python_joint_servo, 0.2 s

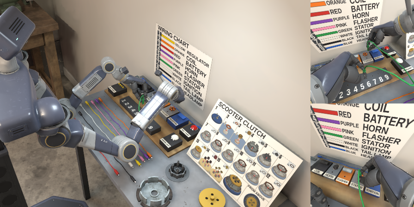R joints 12 57 -28 61 42 -68 25, 692 -71 141, 0 52 -85, 100 1 0, 0, tips 14 36 124, 16 58 126, 7 45 63, -10 43 56, -22 42 51. L joints -20 38 8 90 11 -83 26, 581 -3 138, 0 -51 -86, -100 -1 0, 1, tips 14 -35 124, 16 -58 126, 6 -44 67, -10 -42 60, -21 -40 54. Torso joints 560. Base. Camera -101 -1022 1114, 46 62 -63, 82 -57 4
right.servo_j([0.207, 0.994, -0.493, 1.060, 0.724, -1.178, 0.431])
right.gripper.move(0.000)
right.move_thumb(0.014, 0.036, 0.124)
right.move_index(0.016, 0.058, 0.126)
right.move_middle(0.007, 0.045, 0.063)
right.move_ring(-0.010, 0.043, 0.056)
right.move_little(-0.022, 0.042, 0.051)
left.servo_j([-0.343, 0.664, 0.143, 1.567, 0.198, -1.456, 0.445])
left.gripper.move(0.001)
left.move_thumb(0.014, -0.035, 0.124)
left.move_index(0.016, -0.058, 0.126)
left.move_middle(0.006, -0.044, 0.067)
left.move_ring(-0.010, -0.042, 0.060)
left.move_little(-0.021, -0.040, 0.054)
torso.move(0.560)
base.move(0.000, 0.000, 0.000)

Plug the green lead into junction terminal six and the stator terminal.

right.servo_j([0.181, 0.966, -0.481, 0.973, 0.742, -1.083, 0.377])
right.move_thumb(0.016, 0.045, 0.121)
right.move_index(0.017, 0.049, 0.123)
right.move_ring(-0.010, 0.043, 0.057)
left.servo_j([-0.355, 0.597, 0.154, 1.527, 0.227, -1.340, 0.431])
left.gripper.move(0.000)
left.move_thumb(0.015, -0.042, 0.123)
left.move_index(0.017, -0.052, 0.124)
left.move_little(-0.021, -0.040, 0.055)
